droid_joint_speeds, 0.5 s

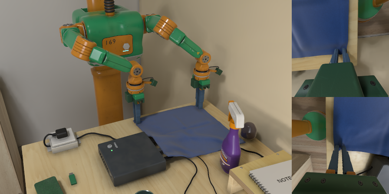R joints 95 3 -120 95 -87 59 -1, 318 0 755, 1 0 -100, 100 0 1, 9. L joints 104 -15 132 104 85 49 6, 327 295 755, 1 0 -100, -100 2 0, 12. Torso joints 718. Camera 1252 -361 1420, -80 35 -49, 41 91 -2

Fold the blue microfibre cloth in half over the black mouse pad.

[0.00, 0.01, 0.00, 0.02, -0.01, -0.01, 0.01, 0.99, 0.00, -0.03, 0.00, 0.00, -0.01, -0.01, 0.03, 0.99, 0.000]
